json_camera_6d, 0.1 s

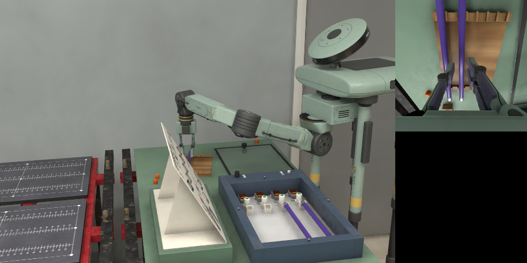R -45 91 2203, 3 95 32, 100 -1 -7, 28. Base. Camera 1675, -2 -95 -32
{"arm": {"position": [-0.045, 0.091, 2.203], "rotation": [0.060, -0.319, 0.946, 0.998, -0.007, -0.066], "gripper": 0.028}, "base": [0.000, 0.000, 0.000]}

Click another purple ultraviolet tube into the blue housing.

{"arm": {"position": [-0.045, 0.096, 2.203], "rotation": [0.060, -0.322, 0.945, 0.998, -0.003, -0.065], "gripper": 0.028}, "base": [0.000, 0.000, 0.000]}
